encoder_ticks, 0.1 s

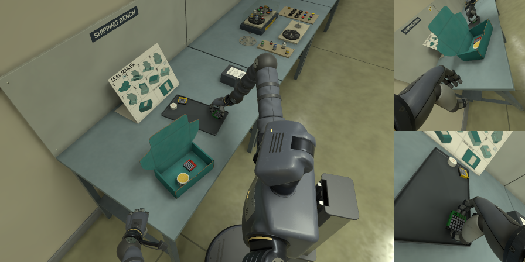R joints -22 119 -50 100 127 15 10, 335 -648 18, 0 0 -100, 87 -50 0, 45, tips 15 16 124, 24 75 125, 7 77 125, -10 40 63, -21 39 57. L joints 123 40 -144 109 -13 18 98, 502 112 133, 13 -14 -98, -18 97 -17, 40, tips 14 -19 124, 21 -74 126, 4 -74 125, -13 -75 121, -27 -77 109. Torso joints 710. Base. Camera 214 411 1152, 14 -62 -77, -98 -22 -1
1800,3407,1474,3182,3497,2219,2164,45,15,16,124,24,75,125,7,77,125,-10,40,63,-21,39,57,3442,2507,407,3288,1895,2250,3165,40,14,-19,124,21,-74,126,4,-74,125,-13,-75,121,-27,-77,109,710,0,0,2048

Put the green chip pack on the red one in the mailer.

1837,3428,1450,3198,3481,2205,2181,30,17,45,117,22,59,122,6,62,121,-10,40,60,-20,40,55,3443,2509,406,3289,1894,2250,3164,40,15,-19,124,21,-74,125,4,-74,125,-13,-75,121,-28,-77,109,710,0,0,2048
